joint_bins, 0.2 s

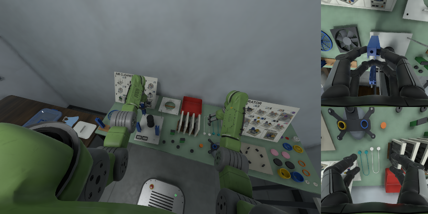R joints 6 13 42 54 126 141 30, 579 -246 210, 0 0 -100, 0 100 0, 78, tips 18 -47 146, 18 47 147, -18 47 147, -18 -47 147. L joints 12 21 51 21 141 114 -134, 603 314 175, -2 2 -100, 10 -99 -2, 14, tips 18 9 146, 18 -21 146, -18 -5 145, -18 5 145. Torso joints 839. Base. Head 16 52. Camera 108 21 879, 59 17 -79, 27 -96 0

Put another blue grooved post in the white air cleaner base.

128 128 128 128 128 128 128 158 128 128 128 128 128 128 128 128 128 128 128 128 128 132 114 129 134 115 134 0 128 128 128 128 128 128 128 128 128 128 128 128 128 128 128 128 128 128
